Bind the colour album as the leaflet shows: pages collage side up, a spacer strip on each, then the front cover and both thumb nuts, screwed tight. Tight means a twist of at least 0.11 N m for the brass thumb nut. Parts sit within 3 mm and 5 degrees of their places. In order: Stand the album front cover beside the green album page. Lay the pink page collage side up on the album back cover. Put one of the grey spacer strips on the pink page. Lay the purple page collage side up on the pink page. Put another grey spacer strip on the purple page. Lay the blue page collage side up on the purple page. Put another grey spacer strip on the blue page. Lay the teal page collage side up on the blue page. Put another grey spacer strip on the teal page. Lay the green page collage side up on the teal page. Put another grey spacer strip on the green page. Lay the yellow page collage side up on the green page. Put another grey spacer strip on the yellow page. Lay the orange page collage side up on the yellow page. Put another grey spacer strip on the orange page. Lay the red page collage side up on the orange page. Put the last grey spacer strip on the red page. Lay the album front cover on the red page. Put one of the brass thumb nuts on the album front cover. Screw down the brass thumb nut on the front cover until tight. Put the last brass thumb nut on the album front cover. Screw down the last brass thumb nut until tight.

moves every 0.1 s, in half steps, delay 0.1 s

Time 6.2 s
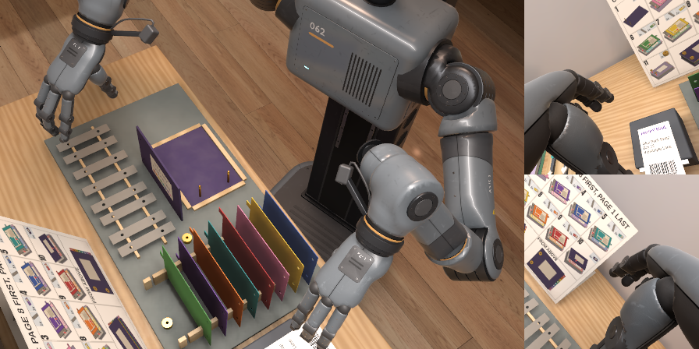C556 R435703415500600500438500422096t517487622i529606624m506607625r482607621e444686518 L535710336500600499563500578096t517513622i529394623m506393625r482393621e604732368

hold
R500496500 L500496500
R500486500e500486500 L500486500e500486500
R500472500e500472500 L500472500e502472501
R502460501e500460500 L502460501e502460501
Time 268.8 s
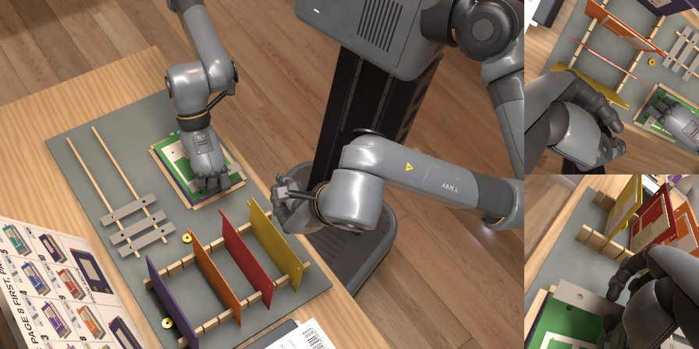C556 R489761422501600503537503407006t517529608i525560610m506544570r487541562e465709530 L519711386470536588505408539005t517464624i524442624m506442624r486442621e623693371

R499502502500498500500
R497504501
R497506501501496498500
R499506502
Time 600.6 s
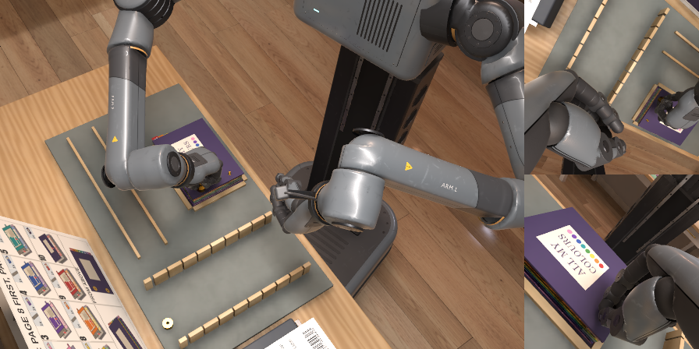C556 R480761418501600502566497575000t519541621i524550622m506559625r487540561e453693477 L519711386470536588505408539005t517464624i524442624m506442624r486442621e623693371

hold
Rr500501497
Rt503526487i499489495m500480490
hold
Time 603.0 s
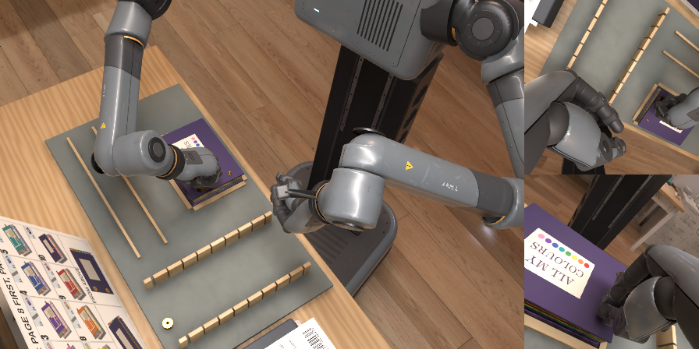C556 R480760419502600502588497548000t515544621i523544620m506561628r486543557e452695485 L519711387470536588505408540005t517464624i524442624m506442624r486442621e623693371

R506508494501522498500
R506508494499524497500
R506508497498524499500t507525487m500476487
R506508497498524499500
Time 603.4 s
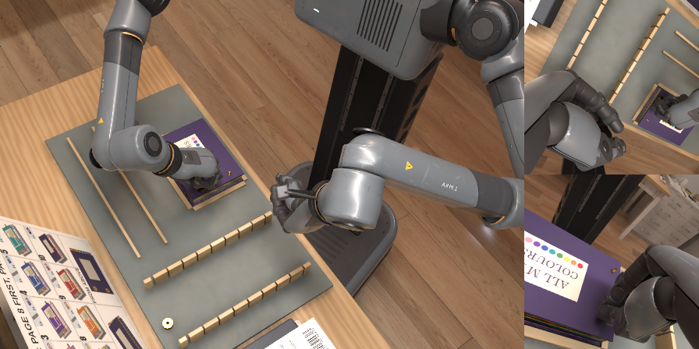C556 R481760419502600501594497533000t514545621i523541619m506561627r486543557e451696489 L519711387470536588505408540005t517464624i524442624m506442624r486442621e623693371

R505510496501524498500
R505508496501520498500
R505508496499514497500
R505508496499508497500
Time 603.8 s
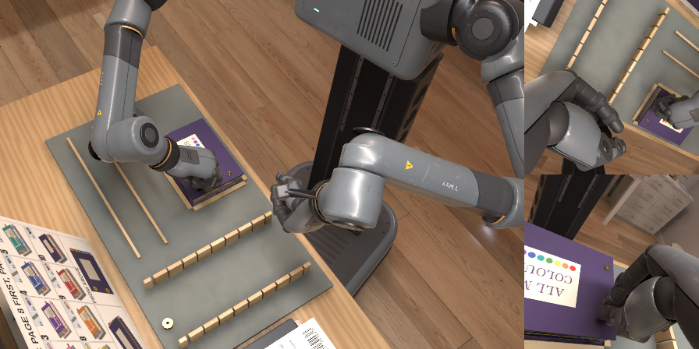C556 R481760419502600501598498519000t514545621i523541619m506561628r486543557e451696493 L519711387470536588505408540005t517464624i524442624m506442624r486442621e623693371

R504508500
Rt507519490i500498500
Rm500488493
R507506508t506517491
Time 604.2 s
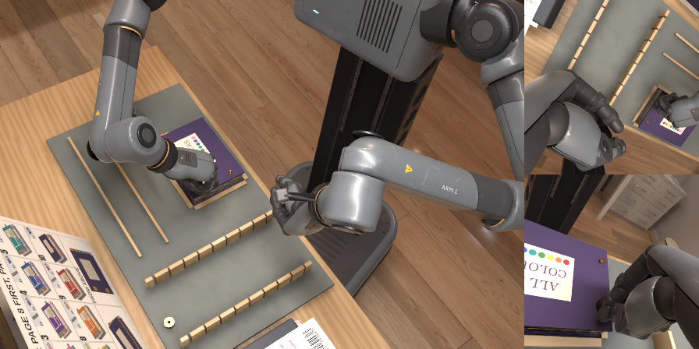C556 R481760417503600500599497516000t515551618i523538618m506548622r486543557e451696493 L519712386470536588505408539005t517464624i524442624m506442624r486442621e623693371

Rt505509495i500505502m500496496r500499502
Rt502489503i501517505m500510501r500499505 L499500502
Rt500474505i502527506m500515501r500498509
Rt502470506i503531507m500519503r500498507
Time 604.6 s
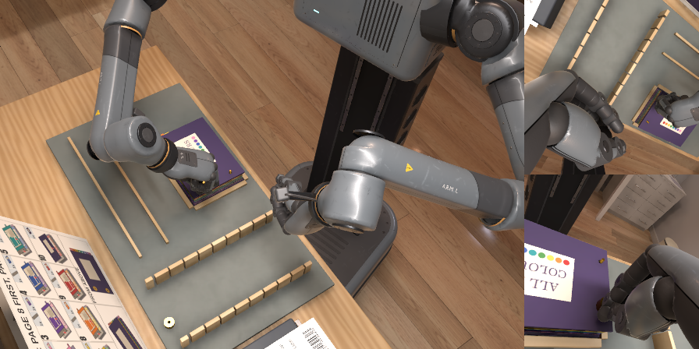C556 R480760417503600500599497515000t514551617i523540617m506552622r487542560e451697493 L519712386470536588505408539005t517464624i524442624m506442624r486442621e623693371

Rm500518504r500499505 L503498502
Rt504483503i502527507m500517503
Ri502529507m500509501
Ri503530507m500501500
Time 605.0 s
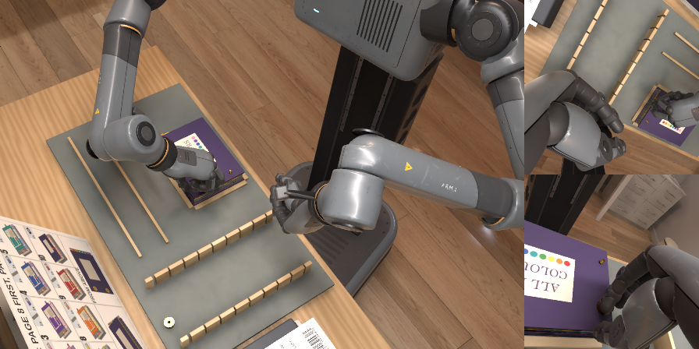C556 R480760418503600500599497515022t516523623i524550618m506573625r487540567e451696494 L519711386470536588505408539005t517464624i524442624m506442624r486442621e623693371

Ri503531507m500497500
R506514501i503529505
R506514501i503530505
R506514501i503530505 L501500498
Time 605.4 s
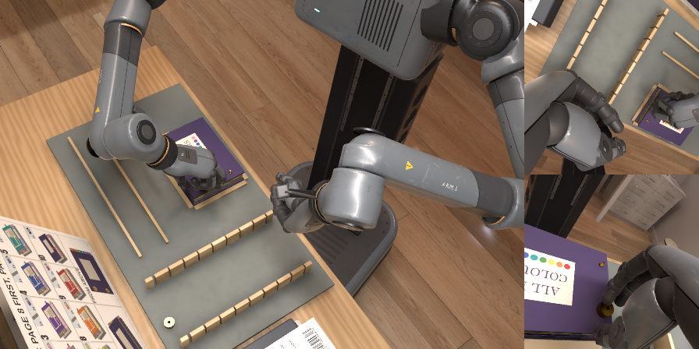C556 R481759418503600500599497516027t516523623i525561621m506571625r487540567e451696494 L519711387470536588505408539005t517464624i524442624m506442624r486442621e623693371

R503508502i501509502 L501500498
Rt501503500i500498500m500499500
Rt502516497i500494499m500492498r500500498
R500498500t503528491i499489498m500487495r500500497
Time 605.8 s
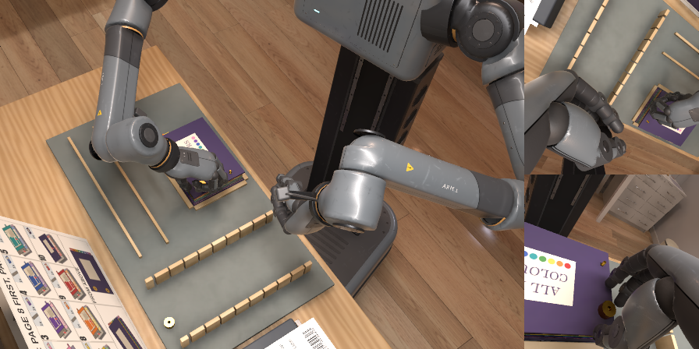C556 R481761418503600500599497516038t516523623i527585626m506570625r487540567e451697493 L519711386470536588505408539005t517464624i524442624m506442624r486442621e623693371

Rt504534488i499486499m500486494r500500497
Rt504528490i499491500m500492497r500500497
Rt499482504i500495500m500511503r500500503
Rt499477505m500513504
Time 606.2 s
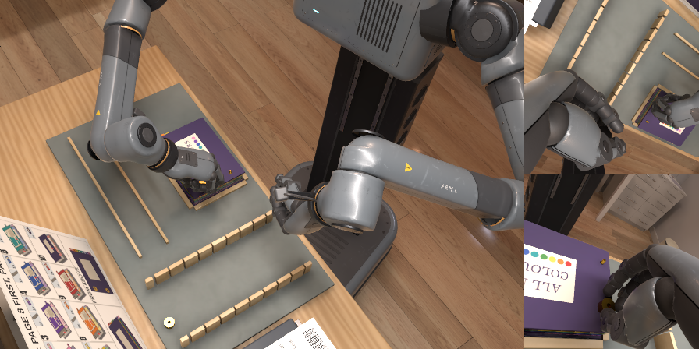C556 R481760418503600500599497516010t518541619i526573625m506562622r487540563e451697493 L519712386470536588505408539005t517464624i524442624m506442624r486442621e623693371

Rt499475504m500512503r500500503
Rt500492501m500502500
Rt500501500m500498499
Rt500505500
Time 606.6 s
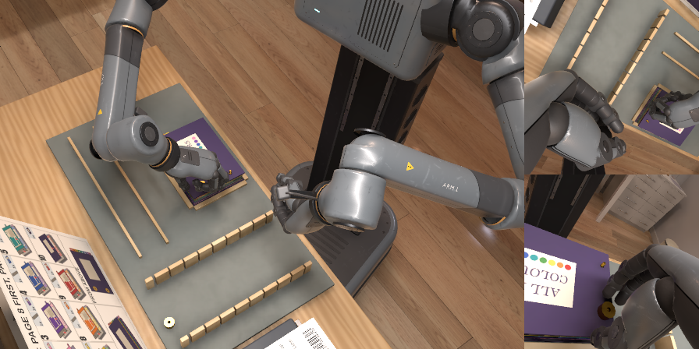C556 R482760418503600500599497516038t517517624i526571624m506573625r487540567e451697493 L519711386470536588505408539005t517464624i524442624m506442624r486442621e623693371

hold
R502498501500498500500t500502500m500499500
R502498501501498498500
R502500504502496497500
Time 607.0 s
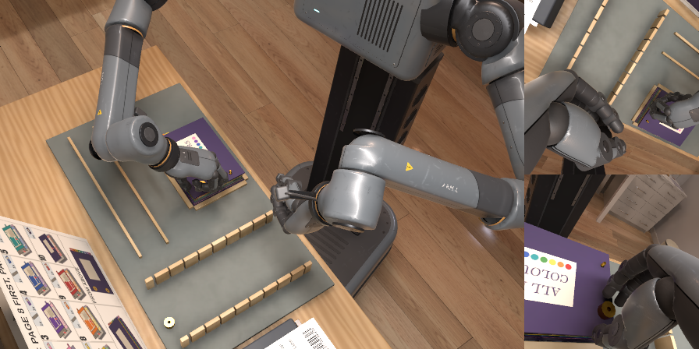C556 R482760418504600501599496517032t517522624i526571624m506571624r487540567e451697493 L519711386470536588505408539005t517464624i524442624m506442624r486442621e623693371

R502500504500494496500
R501502503500494496500
R501502503501496498500
hold
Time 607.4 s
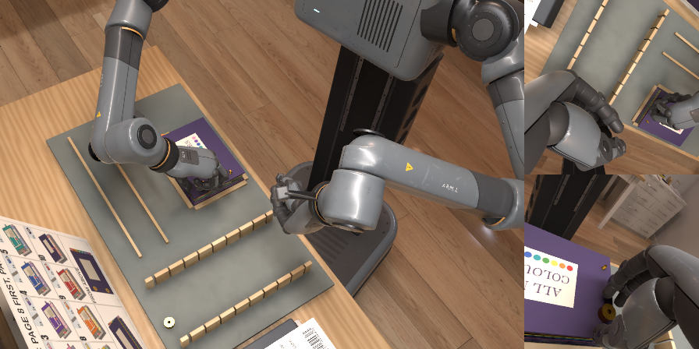C556 R482760419506600501598494520032t517522624i526571624m506571624r487540567e451697493 L519711386470536588505408539005t517464624i524442624m506442624r486442621e623693371

hold
R500502500
hold
hold
hold
R500502500
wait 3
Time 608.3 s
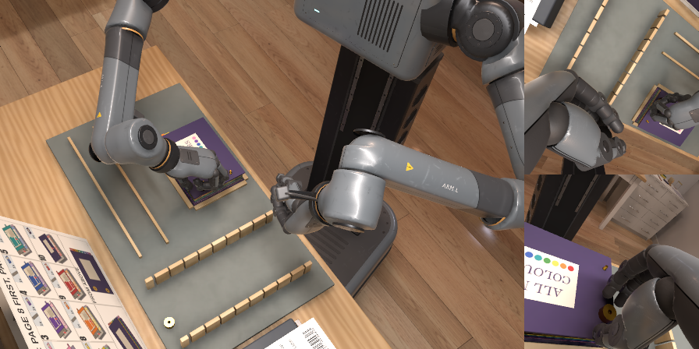C556 R482760419506600502598494521032t517523624i526571624m506571624r487540567e451697492 L519711386470536588505408539005t517464624i524442624m506442624r486442621e623693371

hold
hold
hold
hold
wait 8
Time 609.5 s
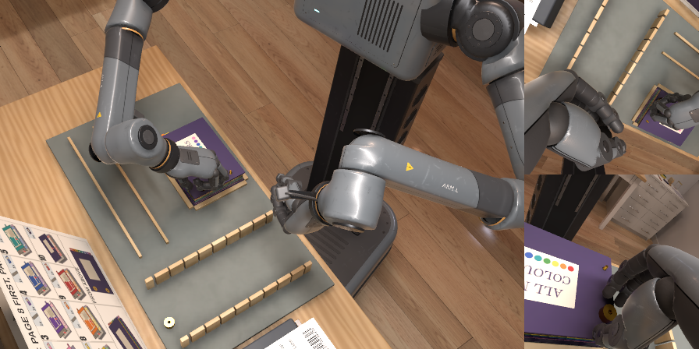C556 R482760419506600502598494521032t517523624i526571624m506571624r487540567e451697492 L519711386470536588505408539005t517464624i524442624m506442624r486442621e623693371

hold
hold
hold
hold
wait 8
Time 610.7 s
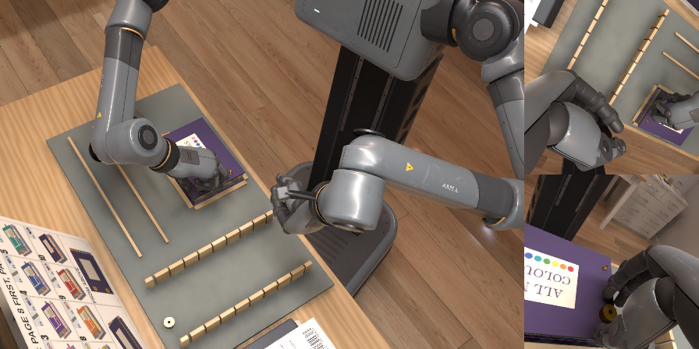C556 R482760419506600502598494521031t517523624i526571624m506571624r487540567e451697492 L519711386470536588505408539005t517464624i524442624m506442624r486442621e623693371

hold
hold
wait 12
Rt500504500i500497500m500497500
Rt500509500i499492500m500492500
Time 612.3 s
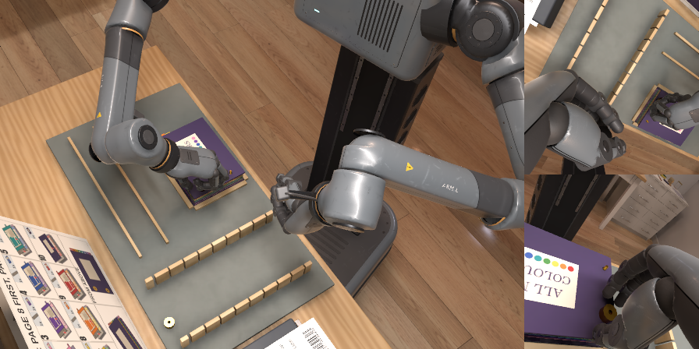C556 R482760419506600502598494521030t517524624i526570624m506570624r487540567e451697492 L519711386470536588505408539005t517464624i524442624m506442624r486442621e623693371

Rt500512500i499489500m500488500
Rt500506500i499494500m500495500
Rt501504498i500499499m500499499r500500499
R500504500t501510497i500495499m500495498r500500497
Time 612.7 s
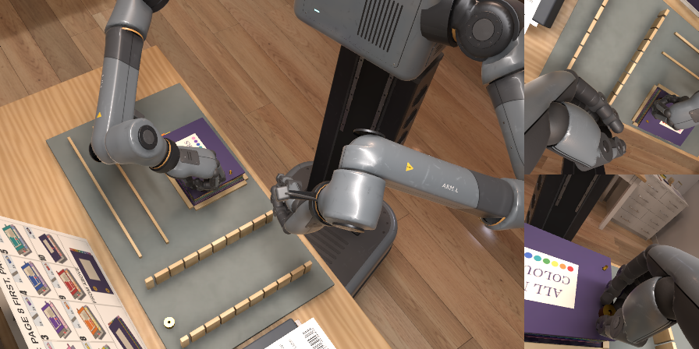C556 R482760419506600502598494521012t517533624i525561625m506562625r487540567e451697492 L519711386470536588505408539005t517464624i524442624m506442624r486442621e623693371

Rt501513496i499493498m500493498
Rr500500497
Rr500500497
Ri500496499r500500497
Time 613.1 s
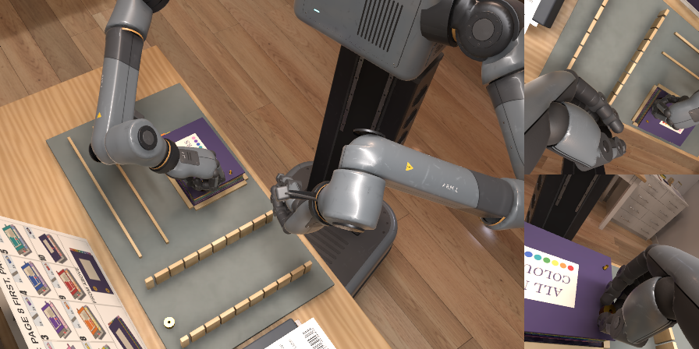C556 R482761419506600502598494521007t517536623i525559624m506560624r487540563e451697492 L519711386470536588505408539005t517464624i524442624m506442624r486442621e623693371

Rr500500497
Rr500500497
R501504498
Rr500501498
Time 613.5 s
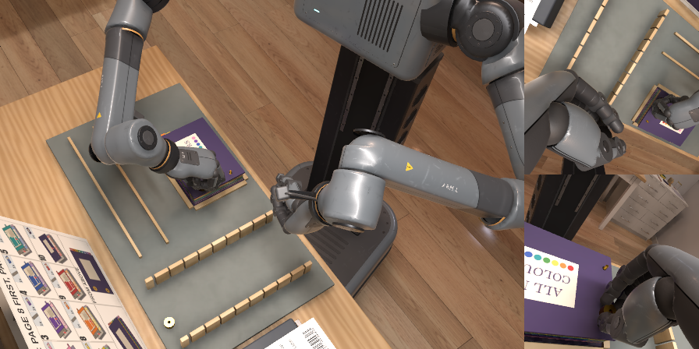C556 R482761419506600502598494521006t517537622i525559624m506560624r487540559e451697492 L519711386470536588505408539005t517464624i524442624m506442624r486442621e623693371

R502504501m500494497r500501498
Ri500497499m500494498
Rr500501499
R505504503
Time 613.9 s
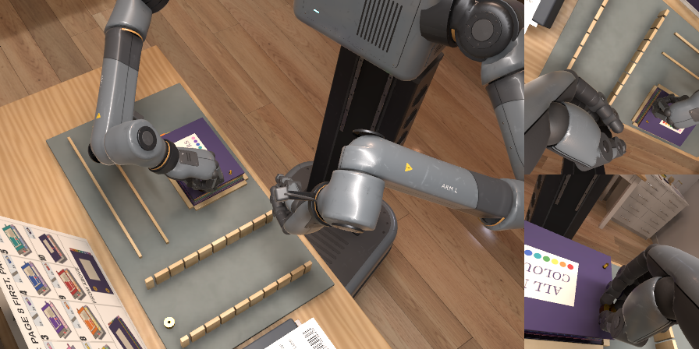C556 R482761418506600501598494520004t517538622i525559624m506558624r487542557e451697492 L519712386470536588505408539005t517464624i524442624m506442624r486442621e623693371

Rt501508498r500501499
Ri500496499
hold
Rt501509497i500495498
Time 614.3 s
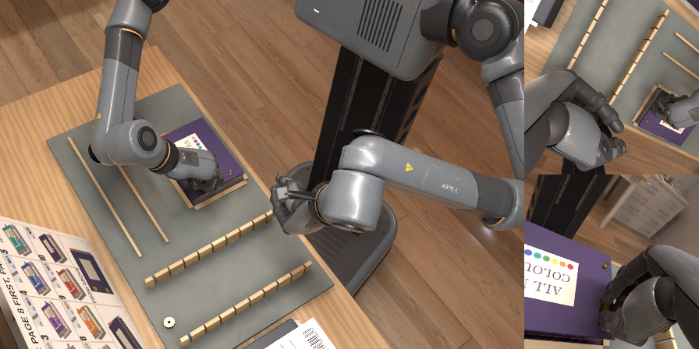C556 R482761418506600501598494520004t518538622i525559624m506558624r486543556e451697492 L519712386470536588505408539005t517464624i524442624m506442624r486442621e623693371

hold
hold
hold
Ri500495499
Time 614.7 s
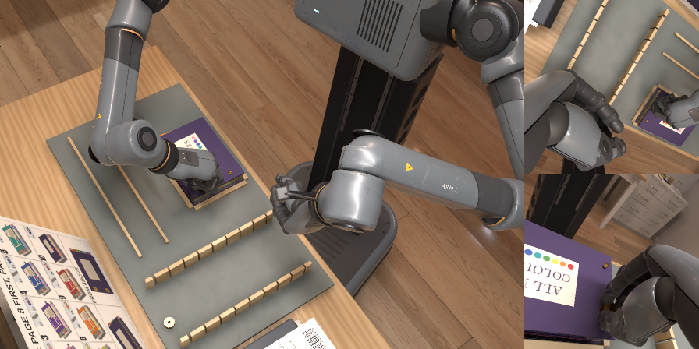C556 R482761418506600501598494520004t518538622i525559624m506558624r486543556e451697492 L519711386470536588505408539005t517464624i524442624m506442624r486442621e623693371

hold
hold
hold
hold
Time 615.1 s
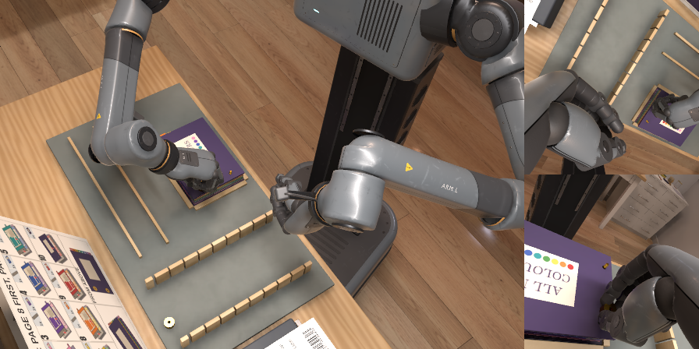C556 R482761418506600501598494520003t518538622i525559624m506558624r486543556e451697492 L519712386470536588505408539005t517464624i524442624m506442624r486442621e623693371

hold
hold
hold
hold
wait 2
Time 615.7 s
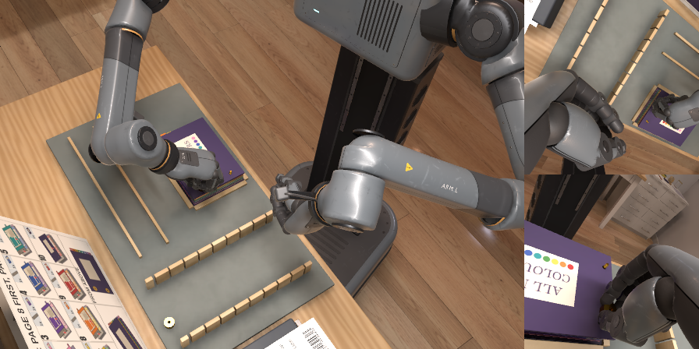C556 R482761418506600501598494520003t518539622i525559624m506558624r486543556e451697492 L519711386470536588505408539005t517464624i524442624m506442624r486442621e623693371

hold
hold
hold
hold
hold
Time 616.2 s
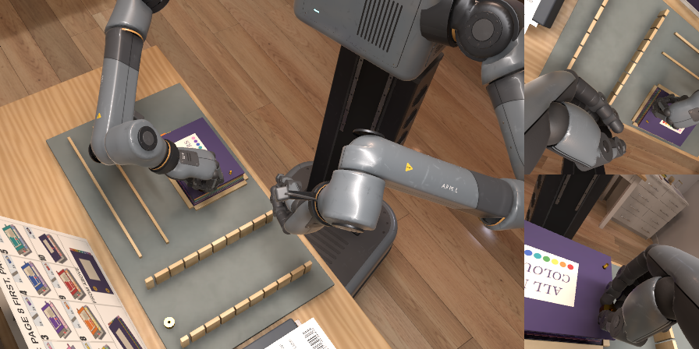C556 R482761418506600501598494520003t518538622i525559624m506558624r486543556e451697492 L519711386470536588505408539005t517464624i524442624m506442624r486442621e623693371

R504504505501498498500
hold
hold
hold
hold
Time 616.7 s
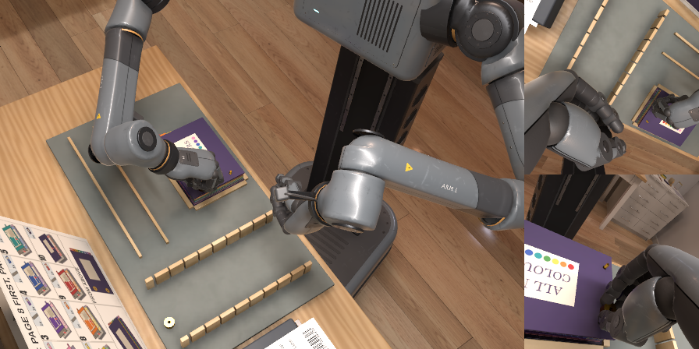C556 R482761418506600501598494521003t518539622i525559624m506558624r486543556e451697492 L519712386470536588505408539005t517464624i524442624m506442624r486442621e623693371

hold
hold
hold
hold
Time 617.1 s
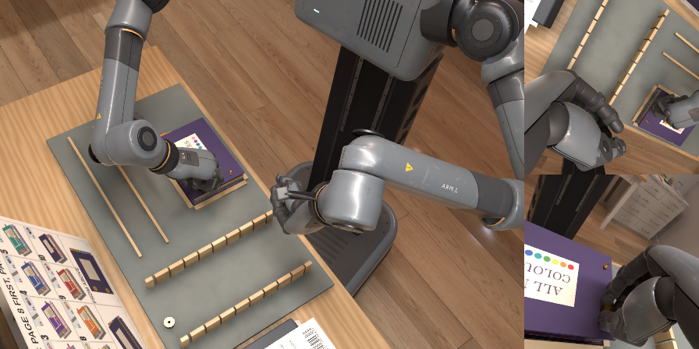C556 R482761418506600501598494521003t518538622i525559624m506558624r486543556e451697492 L519711386470536588505408539005t517464624i524442624m506442624r486442621e623693371

hold
hold
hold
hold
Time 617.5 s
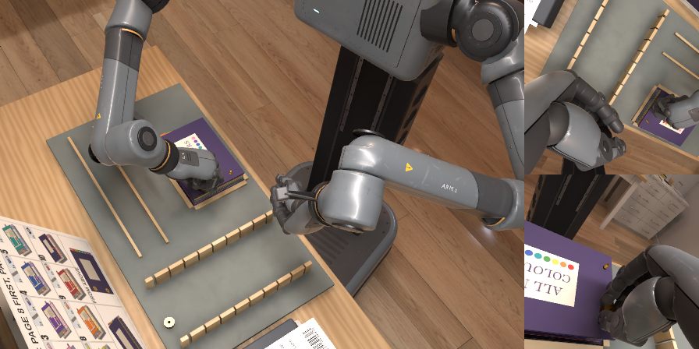C556 R482761418506600501598494521003t518538622i525558624m506558624r486543556e451697492 L519712386470536588505408539005t517464624i524442624m506442624r486442621e623693371

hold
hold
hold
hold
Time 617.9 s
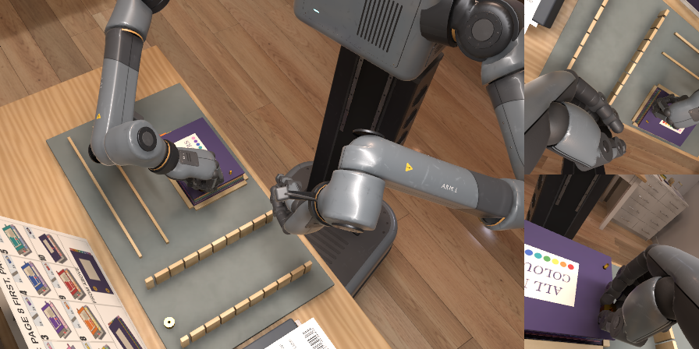C556 R482761418506600501598494521003t518538622i525559624m506558624r486543556e451697492 L519711386470536588505408539005t517464624i524442624m506442624r486442621e623693371

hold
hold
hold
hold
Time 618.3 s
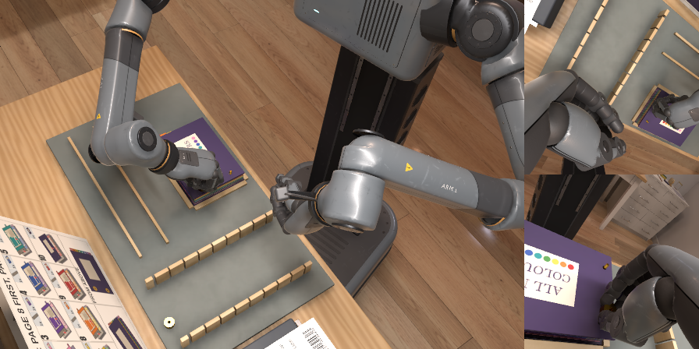C556 R482761418506600501598494521003t518538622i525559624m506558624r486543556e451697492 L519711386470536588505408539005t517464624i524442624m506442624r486442621e623693371

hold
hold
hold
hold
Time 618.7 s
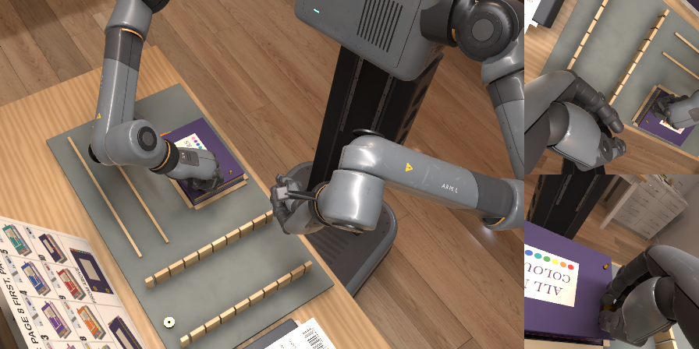C556 R482761418506600501598494521003t518538622i525559624m506558624r486543556e451697492 L519711386470536588505408539005t517464624i524442624m506442624r486442621e623693371

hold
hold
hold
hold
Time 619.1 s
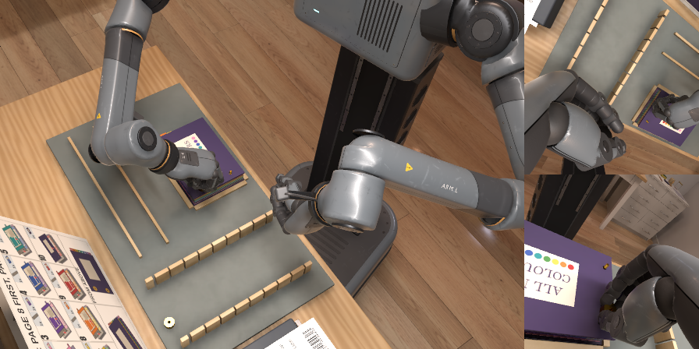C556 R482761418506600501598494521003t518538622i525558624m506558624r486543556e451697492 L519711386470536588505408539005t517464624i524442624m506442624r486442621e623693371

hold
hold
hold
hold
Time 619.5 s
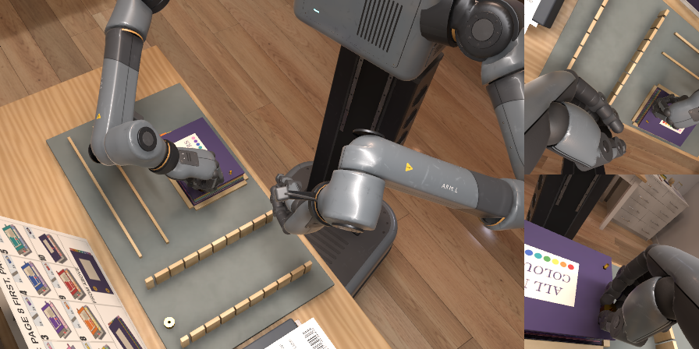C556 R482761419506600501598494521003t518538622i525558624m506558624r486543556e451697492 L519711386470536588505408539005t517464624i524442624m506442624r486442621e623693371

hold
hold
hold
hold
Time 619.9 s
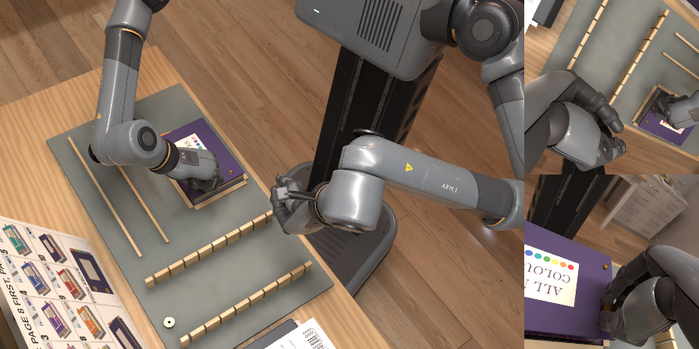C556 R482761418506600501598494521003t518538622i525558624m506558624r486543556e451697492 L519712386470536588505408539005t517464624i524442624m506442624r486442621e623693371

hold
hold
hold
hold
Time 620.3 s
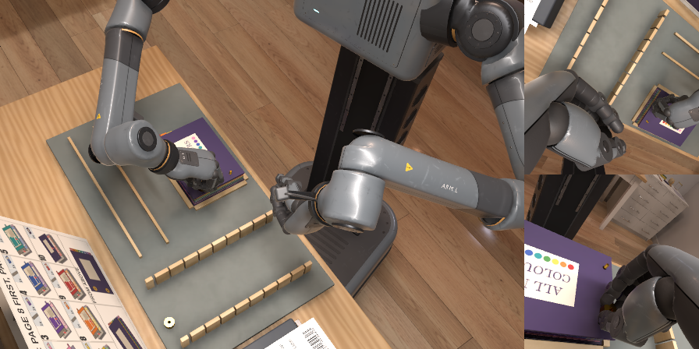C556 R482761418506600501598494521003t518538622i525559624m506558624r486543556e451697492 L519712386470536588505408539005t517464624i524442624m506442624r486442621e623693371

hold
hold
R503504502501506498500
R502504501501510498500
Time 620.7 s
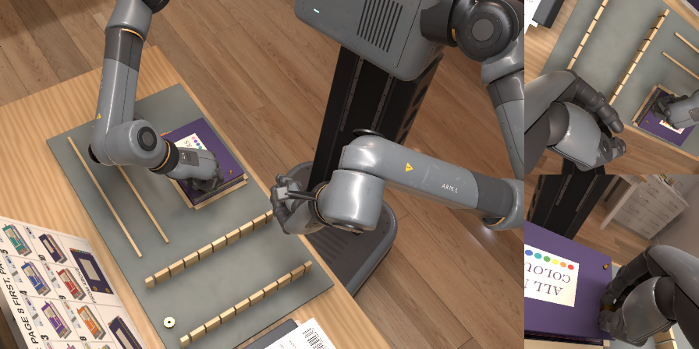C556 R482761418506600501598494521003t518538622i525558624m506558624r486543556e451697492 L519711386470536588505408539005t517464624i524442624m506442624r486442621e623693371

R502504501500516500500
R502504501500520500500
R502506501499522497500
R500506500499524497500
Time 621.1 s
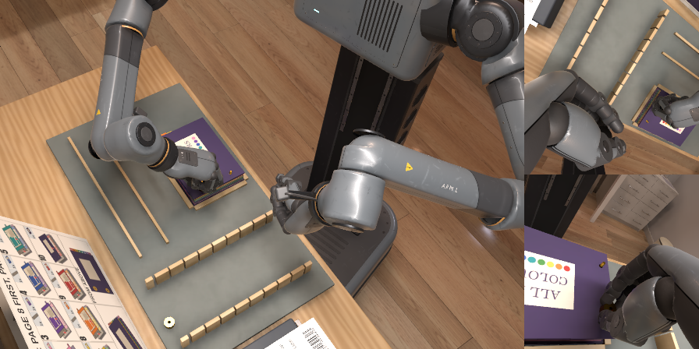C556 R482761418506600501599494510003t518539622i525559624m506557624r486543556e451697495 L519711386470536588505408539005t517464624i524442624m506442624r486442621e623693371

R502504501500520500500t500508498
R503504502500514500500
hold
hold
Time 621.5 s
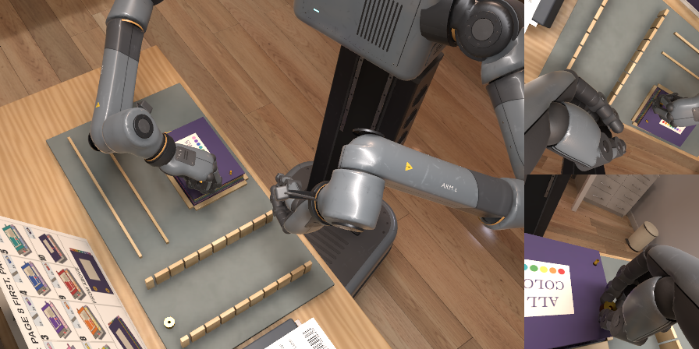C556 R481761418507600500600493495003t518540622i525560624m506558624r486543556e451698500 L519711386470536588505408539005t517464624i524442624m506442624r486442621e623693371

hold
hold
Rm500495498
hold
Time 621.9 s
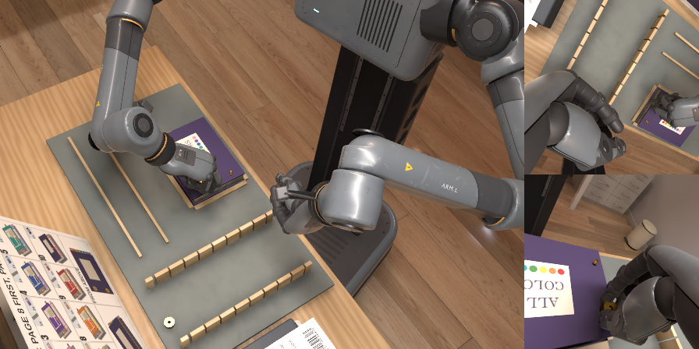C556 R481761418507600500600493495003t518540622i525560624m506558624r486543556e451698500 L519711386470536588505408539005t517464624i524442624m506442624r486442621e623693371

hold
hold
hold
R502504501
